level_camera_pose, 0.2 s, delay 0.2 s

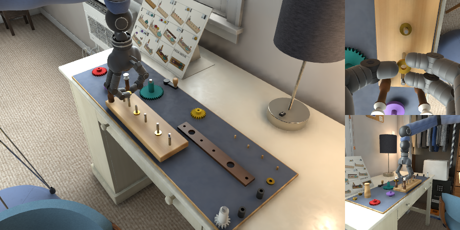R -156 605 803, 0 100 0, -80 0 -60, 8, tips 0 -17 159, 15 13 160, -15 14 161. Base. Camera 701, -1 66 75, 100 1 0
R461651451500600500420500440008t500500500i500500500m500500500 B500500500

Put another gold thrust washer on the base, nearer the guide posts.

R461653451500600500420500440000t500507496i500495497m500493497
